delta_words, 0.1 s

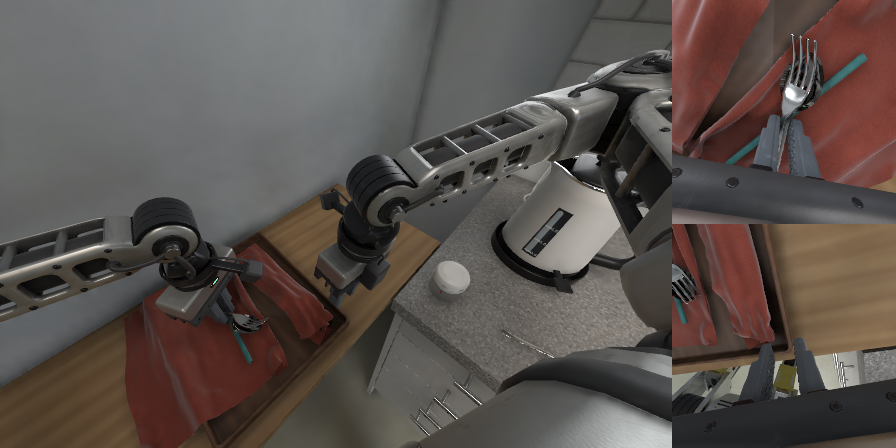R 11 371 210, -18 98 -3, 70 15 70, 22. L -199 421 202, 0 100 0, -29 0 -96, 11. Base. Head -22 45. Camera 449, 0 71 71, 100 0 0

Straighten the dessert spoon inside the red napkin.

R right 0 L right 0 close 2 B500500500 E500500
